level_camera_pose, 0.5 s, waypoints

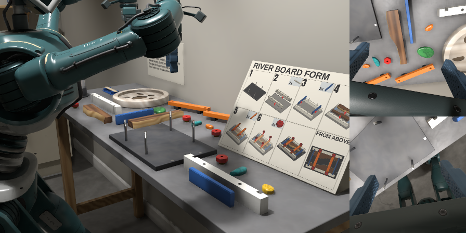R -13 172 1066, 0 100 0, 13 0 -99, 94. L -171 136 1432, 0 100 0, -20 0 98, 110. Base. Camera 456, -1 29 96, 100 2 0
R497543516500600500513500401094 L457534608500600500480500598110 B500500500

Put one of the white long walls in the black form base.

R507552500500600500478500402076
